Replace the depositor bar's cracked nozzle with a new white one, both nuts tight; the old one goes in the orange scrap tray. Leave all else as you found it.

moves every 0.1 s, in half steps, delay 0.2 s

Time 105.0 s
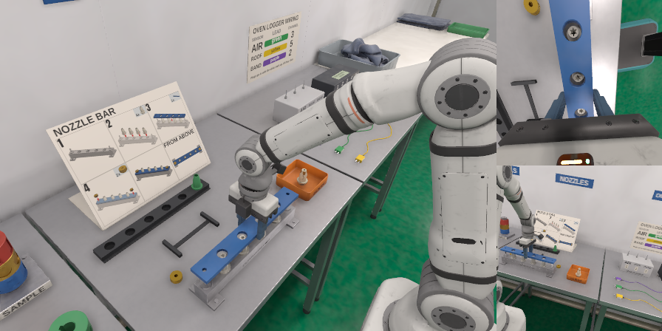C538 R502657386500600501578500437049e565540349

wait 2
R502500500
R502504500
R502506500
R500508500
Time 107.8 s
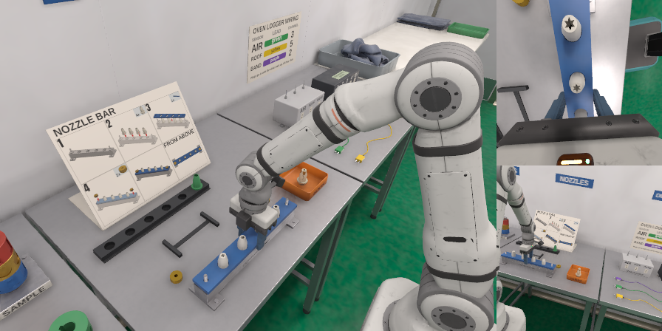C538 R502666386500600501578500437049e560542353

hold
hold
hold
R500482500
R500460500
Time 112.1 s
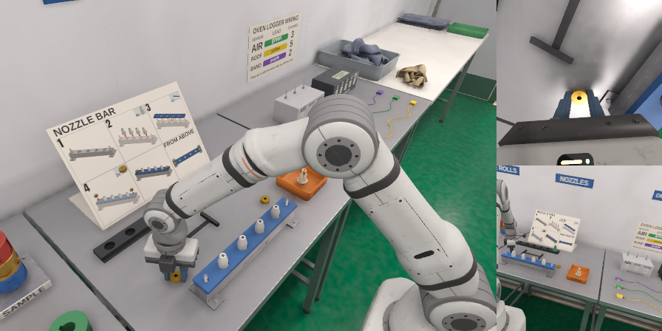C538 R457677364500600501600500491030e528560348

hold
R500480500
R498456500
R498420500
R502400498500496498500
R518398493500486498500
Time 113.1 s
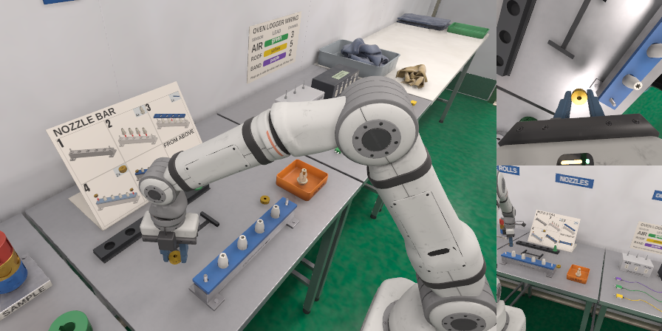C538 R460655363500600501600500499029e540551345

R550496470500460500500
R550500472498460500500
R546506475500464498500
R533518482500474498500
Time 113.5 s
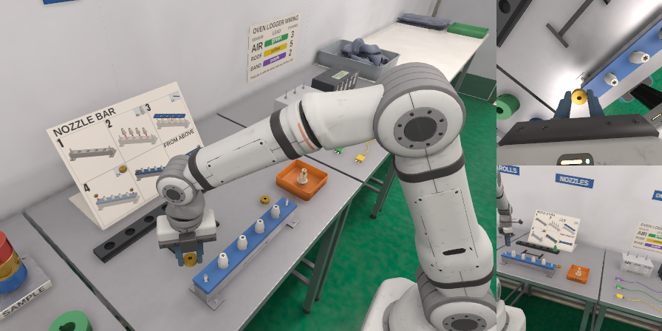C538 R469651357500600501597500525029e549545341

R519526489500486500500
R508520495498494500500
hold
R500500500500500500500
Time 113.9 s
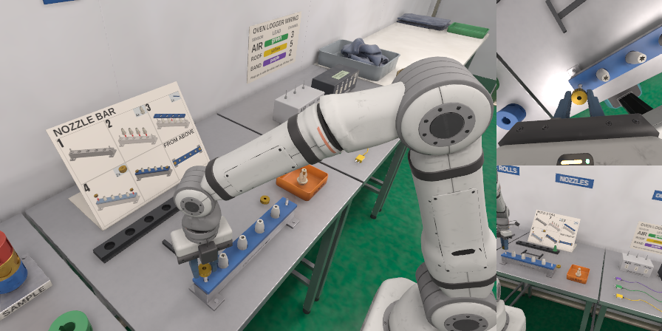C538 R476654353500600501590500543029e552543340

hold
hold
hold
hold
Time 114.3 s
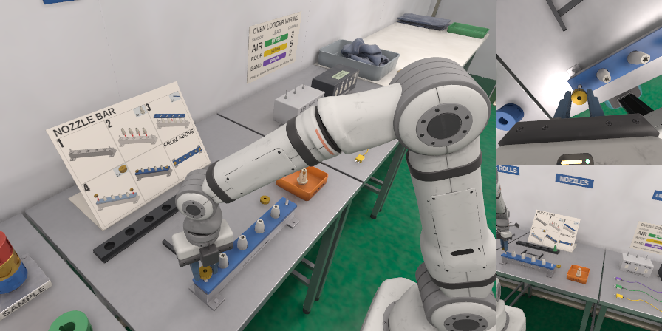C538 R477655353500600500590500544029e552543340

R500502502
R498506506
R499508508
R498508506
R500508502
R502510500
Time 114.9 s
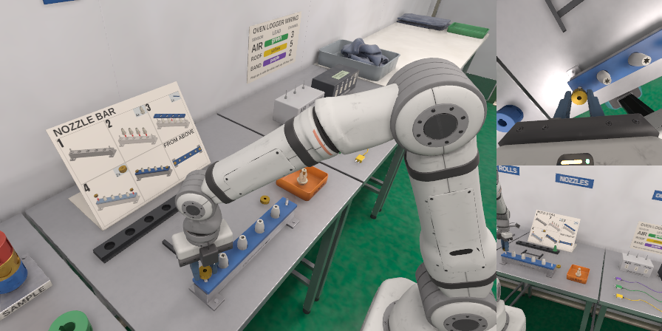C538 R476656354500600500590500544029e551544340

R502510500
R500510500
R500510500
R500510500
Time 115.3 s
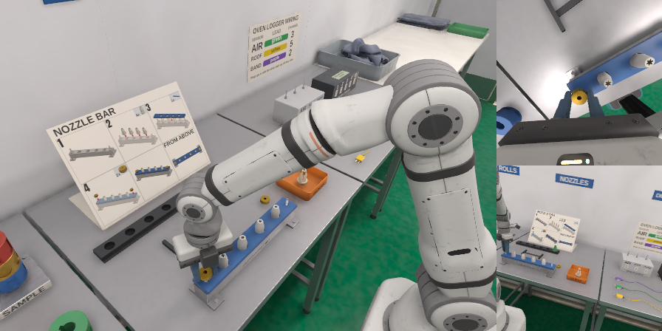C538 R477658354500600500590500544029e550544341

R500510500
R500508500
R500506500
hold
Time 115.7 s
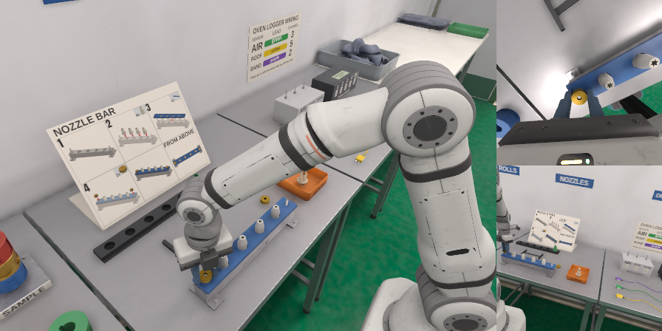C538 R476660354500600500590500544029e549545341

hold
R500504502500546500500
R500504502500594500500
R500504502500622500500
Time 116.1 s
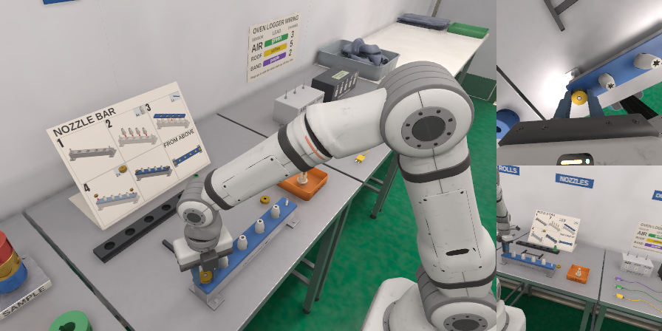C538 R476661354500600500590500543029e549545341

R500502502500624500500
R498504502500626500500
R498504500500626500500
R498504500500624500500
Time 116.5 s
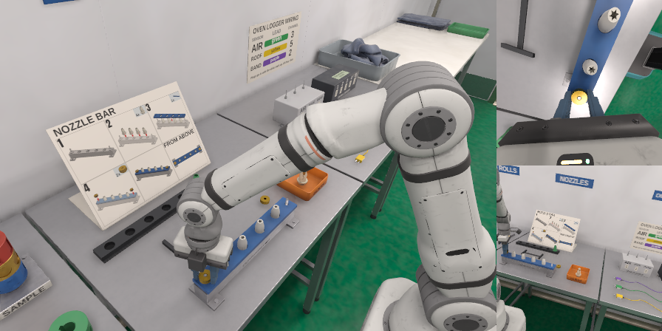C538 R476661355500600500593500465029e549545341

R498504500502624500500
R498504502502626500500
R498504502500626502500
R498504502500624502500
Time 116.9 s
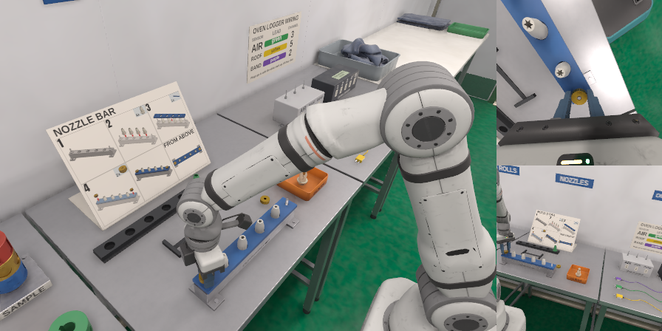C538 R477661355501600500535500406029e549545341

R498504502502624500500
R498504502502626500500
R498502502502626500500
R498502504502626500500
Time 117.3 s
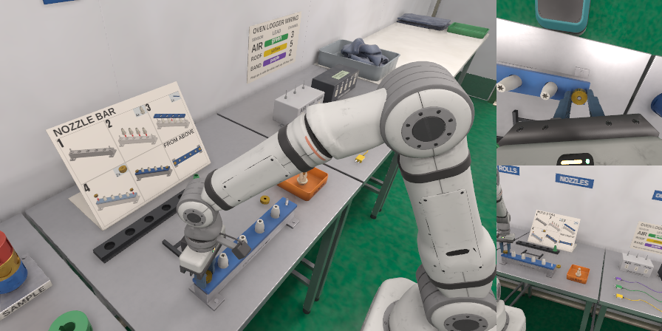C538 R477661355501600500453500412029e549545341

R498502504502624500500
R498502504502624500500
R498502504502624500500
R498502504502626500500
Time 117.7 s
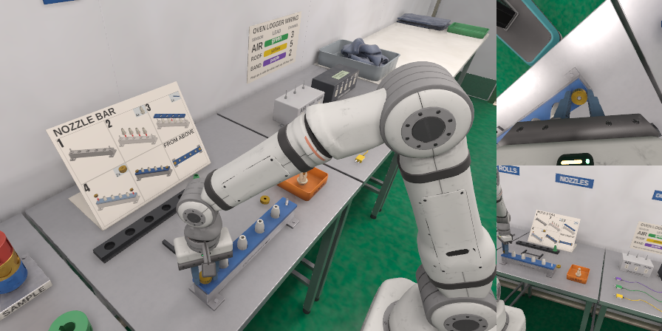C538 R477661355500600500403500477029e549545341

R500502504502626500500
R500502504502626500500
R500502504502624500500
R500502504502624500500
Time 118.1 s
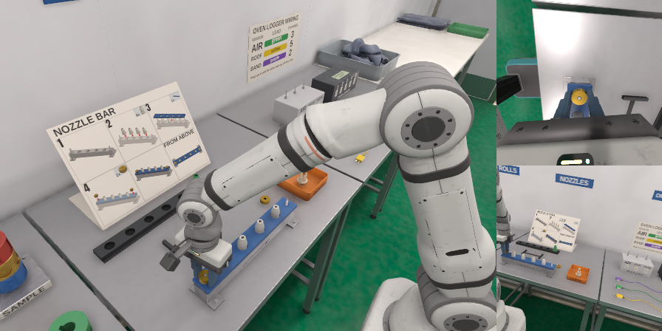C538 R477661354500600500419500559029e549545341

R502504504502618500515
R502504504502578500508
R502504504502534500500
hold
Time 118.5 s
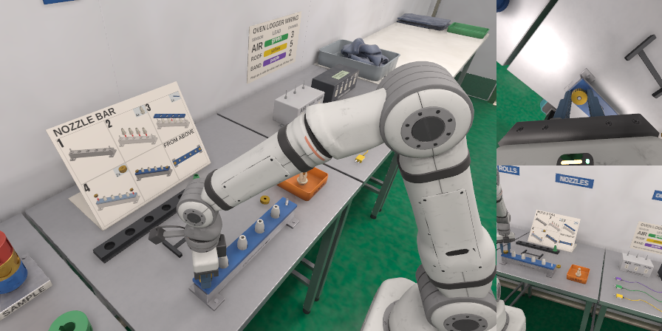C538 R477661354500600500487500599030e549545341

R500498498500492500500
R500498498500450500500
R500498500500404500500
R500500500500378498500
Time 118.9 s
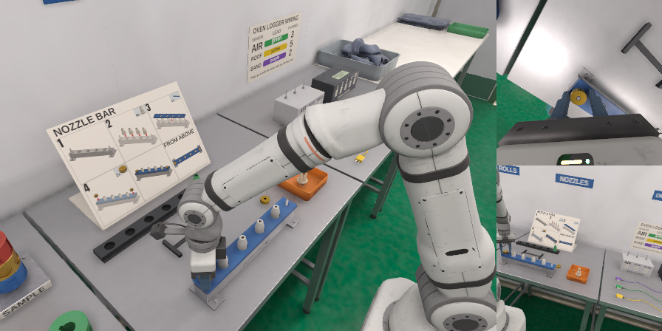C538 R477661354500600500489500599037e549545341

R500500500500372498500
R500500500500370500500
R502498500500370500500
R502498500500370500500
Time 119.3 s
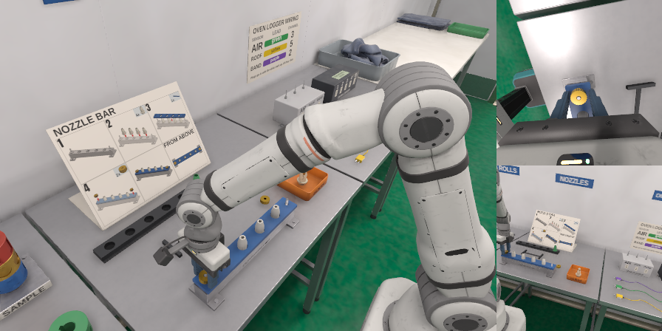C538 R477661355500600500420500559037e548545341

R500500500500370498500
R500500500500370498500
R500500500500370498500
R500500500500372500500
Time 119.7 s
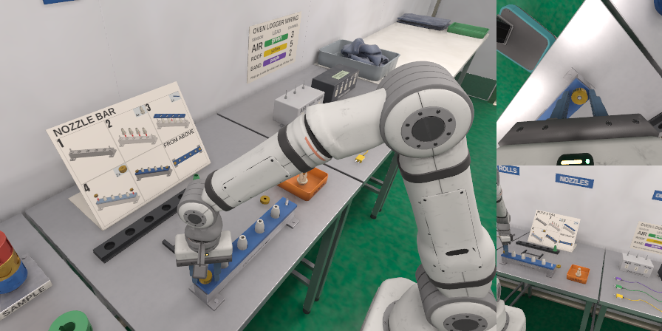C538 R477661355500600501403501474037e549545341

R500500500500372500500
R500500500500370500500
R500498500500370498500
R498500500500370498500
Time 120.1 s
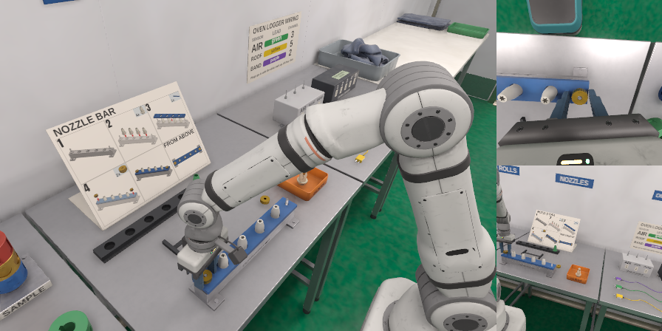C538 R477661355500600501459501409037e549545341

R498500500500370498500
R500500500500370500500
R502498500500370500500
R502498500500370500500
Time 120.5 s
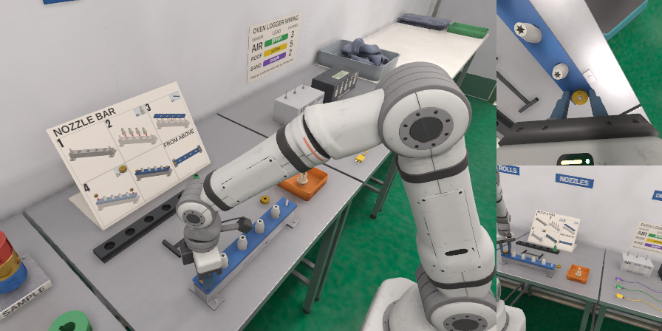C538 R476661355500600501546500411037e548545341

R500500500500370500500
R500500500500372500500
R500500500500372498500
R500500500500370498500
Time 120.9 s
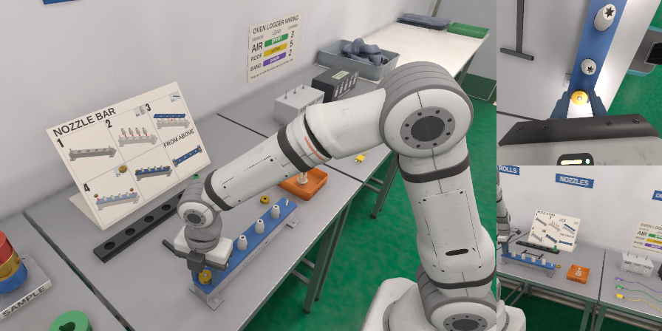C538 R476661355500600500598500480037e549545341

R500500500500370500500
R500498500500370500500
R502498500500378500481
R500500500500420500500
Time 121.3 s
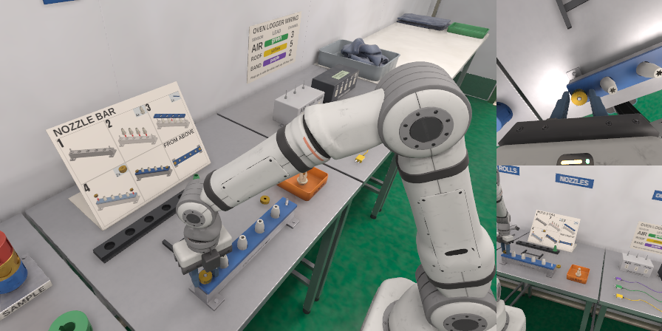C538 R477661354500600500577500563037e549545341

R500500500500466500500
hold
hold
hold
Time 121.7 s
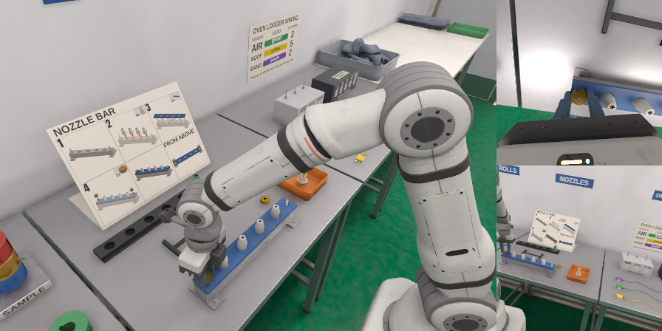C538 R477661354500600500540500592029e549545341

R500500502500550500500
R502500502500600500500
R502500502500628500500
R502500502500630500500
R502500502500632502500
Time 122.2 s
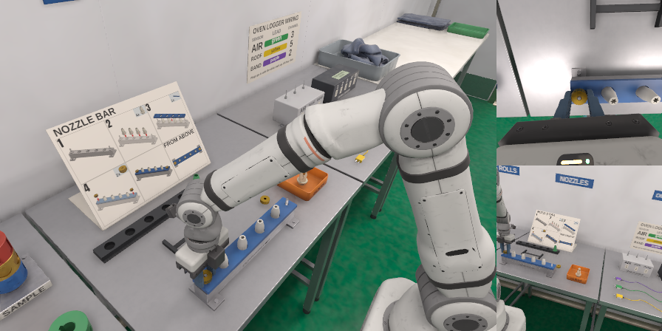C538 R477661354500600500566500575029e549545341

R502500502500632502500
R500500502500630500500
R500500502500630500500
R500500502502630502500
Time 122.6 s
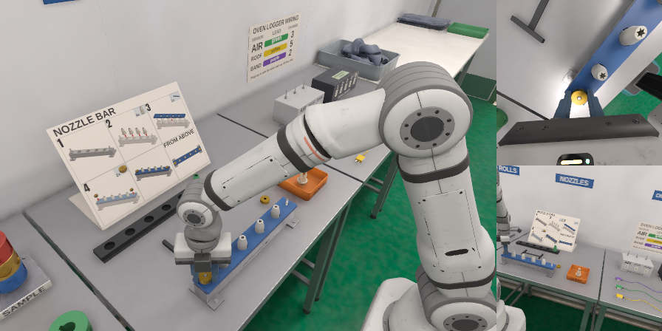C538 R476661354500600500600500495029e549545341

R500500502502632502500
R500500502500632500500
R500500502502630502500
R500500502502630502500
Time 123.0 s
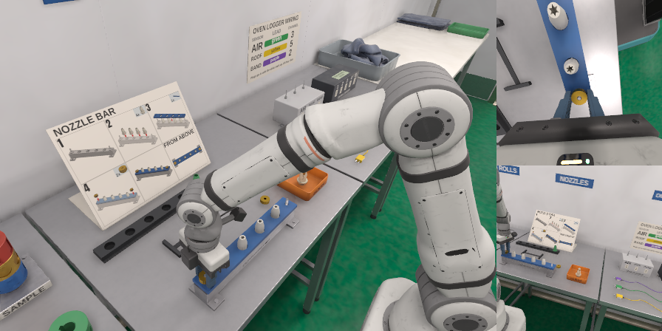C538 R476661355500600500559500419029e549545341

R500498502500630500500
R500498504502630500500
R500500504502630500500
R500500504502630500500
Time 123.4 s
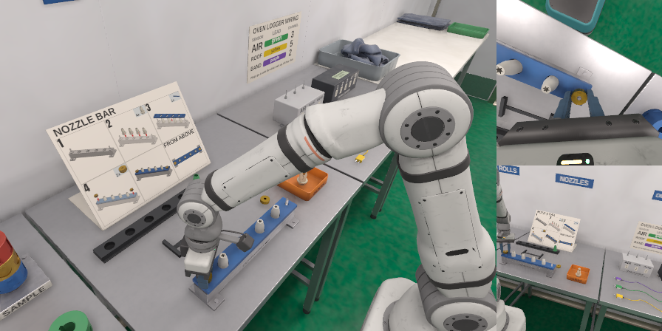C538 R477661355500600500474500403029e549545341

R500500504502630500500
R500500504502630500500
R500498504502630500500
R500498504502630500500
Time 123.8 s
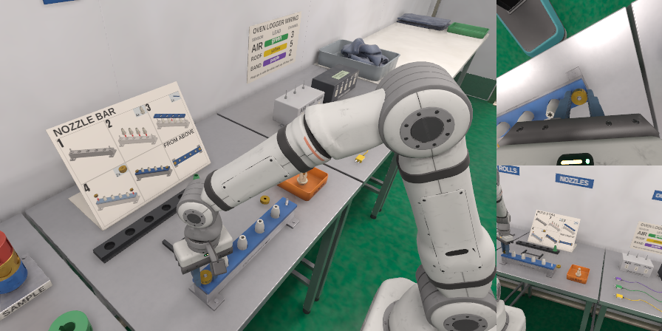C538 R477661355500600500414500450029e549545341

R500498504502630500500
R500498504502630500500
R500498504502630500500
R500500504502630500500
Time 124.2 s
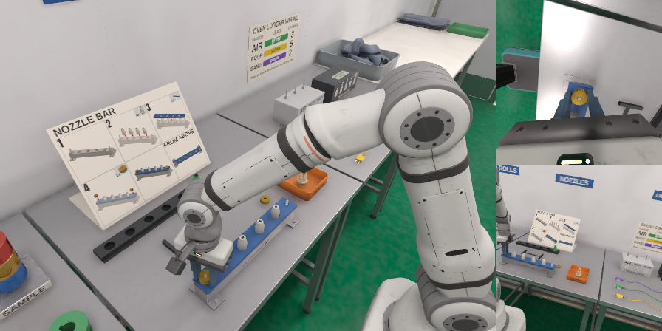C538 R477661354500600500411500546029e549545341

R500500504502622500515
R500500504502582500508
hold
hold
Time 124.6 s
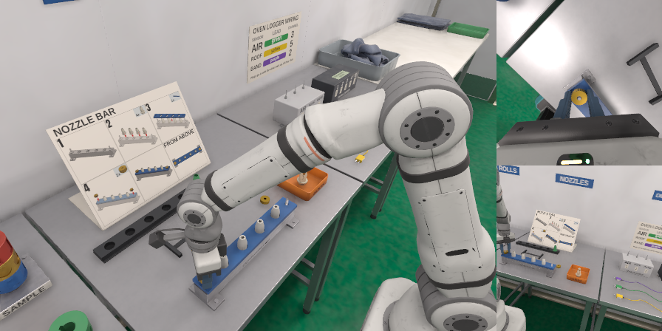C538 R477661354500600500478500598029e549545341

R500500498500492500500
R502500500500450500500
R502498500500404498500
R502498500500376498500
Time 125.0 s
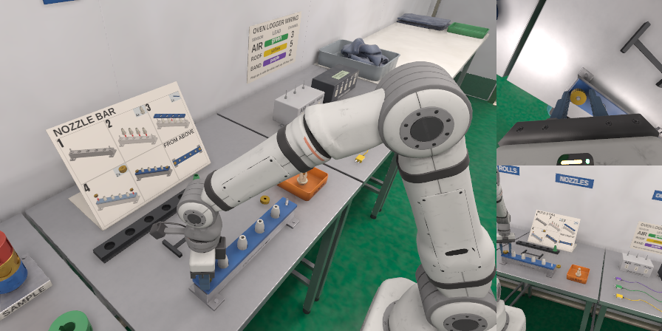C538 R477661355500600500492500600037e549545341

R500498498500372500500
R500500500500370500500
R500500500500370500500
R500500500500370498500
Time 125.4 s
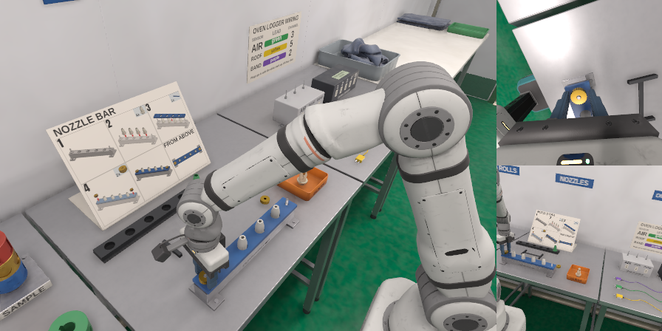C538 R477661355500600500427500568037e549545341

R500500500500372498500
R500498500500370500500
R500500500500370500500
R500498500500370498500
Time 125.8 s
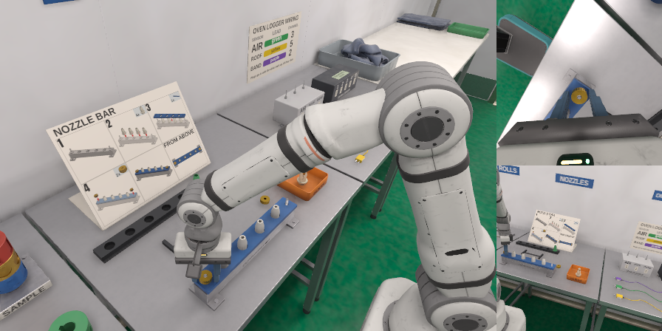C538 R477661355500600501401501486037e549545341

R500500500500370498500
R500500500500370498500
R502500500500372500500
R500500500500372500500
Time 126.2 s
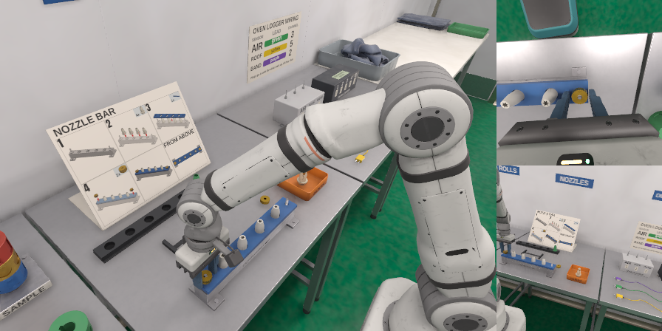C538 R477661355500600501449501414037e549545341

R500500500500370500500
R500500500500370498500
R500498500500370498500
R500498500500370500500
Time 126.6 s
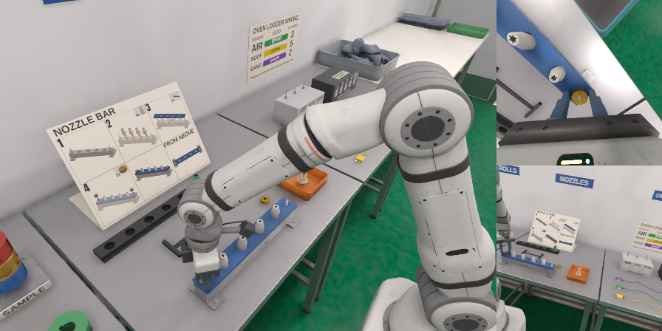C538 R476661355500600501535501406037e549545341

R500500500500370500500
R500500500500370500500
R500500500500370498500
R500500500500370500500
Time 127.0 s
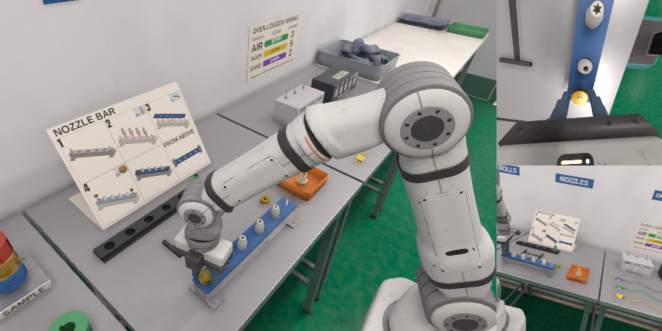C538 R476661355500600501595500469037e549545341

R500500500500372500500
R500498498500372500500
R500498500500378500481
R500500500500420500500
